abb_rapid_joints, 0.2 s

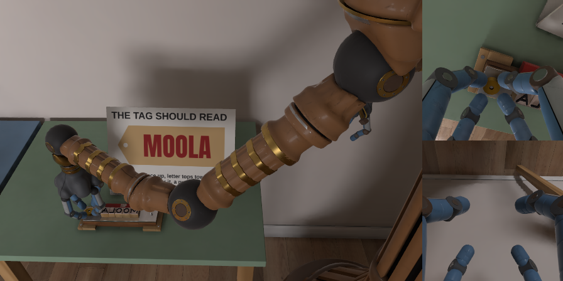R joints 86 54 -134 142 28 -91 59, 366 -209 99, 16 2 -99, 98 13 16, 90, tips 0 -55 179, 54 0 179, 0 55 179, -54 0 179. L joints 64 42 -52 67 32 -96 97, 638 661 57, 0 0 -100, 41 -91 0, 28, tips 0 24 178, 24 0 179, 0 -24 178, -23 0 179. Torso joints 522. Base. Camera -194 789 973, 61 -45 -66, -61 -79 -3
T_ROB_R: MoveAbsJ [86.5,54.5,-133.8,141.9,27.9,-91.5,58.9], vmax, fine, tool0;
T_ROB_R: g_MoveTo 90.3;
T_ROB_R: Set_thumb [0.0,-55.2,179.2];
T_ROB_R: Set_index [54.4,-0.1,178.8];
T_ROB_R: Set_middle [0.0,54.7,178.7];
T_ROB_R: Set_ring [-54.2,-0.1,178.8];
T_ROB_L: MoveAbsJ [64.5,42.2,-51.9,67.5,32.2,-95.8,96.7], vmax, fine, tool0;
T_ROB_L: g_MoveTo 27.9;
T_ROB_L: Set_thumb [0.0,23.7,178.4];
T_ROB_L: Set_index [23.6,-0.1,178.8];
T_ROB_L: Set_middle [-0.1,-23.8,178.4];
T_ROB_L: Set_ring [-23.5,-0.5,179.0];
Set_torso [522.1];
Set_base [0.0,0.0,0.0];

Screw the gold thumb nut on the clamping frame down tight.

T_ROB_R: g_MoveTo 90.4;
T_ROB_R: Set_index [54.8,-0.1,178.8];
T_ROB_R: Set_middle [0.0,55.1,178.8];
T_ROB_R: Set_ring [-54.6,-0.1,178.8];
T_ROB_L: MoveAbsJ [62.7,40.5,-47.3,67.5,28.9,-96.5,119.5], vmax, fine, tool0;
T_ROB_L: Set_thumb [0.0,23.7,178.3];
T_ROB_L: Set_index [23.7,-0.2,178.8];
T_ROB_L: Set_middle [-0.1,-23.9,178.4];
T_ROB_L: Set_ring [-22.9,-0.5,179.0];
Set_base [-0.1,0.0,0.0];
